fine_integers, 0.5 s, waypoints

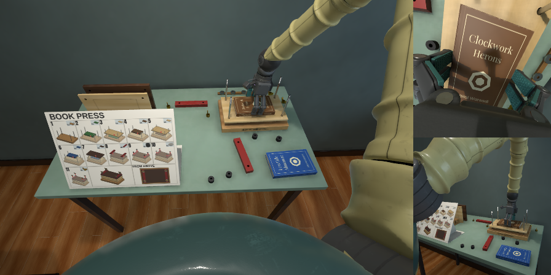R 748 -411 79, 1 9 -100, 98 -19 0, 112. Head -14 52. Camera 124 -26 722, 60 -15 -79, -25 -97 0
74810,-41084,7930,-23779,-19572,-1061,11200,-2515,9020

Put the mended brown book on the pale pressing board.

74716,-41103,8107,-24241,-19947,2,11200,-2394,9012
